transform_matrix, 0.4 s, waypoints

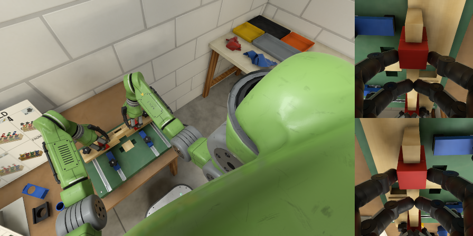R 519 -86 122, 0 34 -94, -100 -1 -1, 29, tips 18 -24 148, 18 21 147, -18 8 143, -18 -8 143. L 521 60 123, -1 -30 -95, 100 1 -1, 29, tips 18 22 147, 18 -24 148, -18 -7 142, -18 7 142. Base. Camera 88 -42 813, 39 -31 -87, -61 -79 0
right matrix: 0.016 -1.000 0.004 0.519 -0.941 -0.014 0.338 -0.086 -0.338 -0.009 -0.941 0.122; gripper: 0.029; thumb: 0.018 -0.024 0.148; index: 0.018 0.021 0.147; middle: -0.018 0.008 0.143; ring: -0.018 -0.008 0.143
left matrix: -0.009 1.000 -0.009 0.521 0.954 0.006 -0.299 0.060 -0.299 -0.011 -0.954 0.123; gripper: 0.029; thumb: 0.018 0.022 0.147; index: 0.018 -0.024 0.148; middle: -0.018 -0.007 0.142; ring: -0.018 0.007 0.142
base: 0.000 0.000 0.000

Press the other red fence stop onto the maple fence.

right matrix: 0.016 -1.000 0.004 0.519 -0.941 -0.013 0.337 -0.086 -0.337 -0.009 -0.942 0.122; gripper: 0.038; thumb: 0.018 -0.030 0.147; index: 0.018 0.027 0.147; middle: -0.018 0.017 0.144; ring: -0.018 -0.017 0.144
left matrix: -0.008 1.000 -0.008 0.521 0.950 0.005 -0.312 0.061 -0.312 -0.010 -0.950 0.124; gripper: 0.038; thumb: 0.018 0.028 0.146; index: 0.018 -0.029 0.147; middle: -0.018 -0.017 0.143; ring: -0.018 0.017 0.143
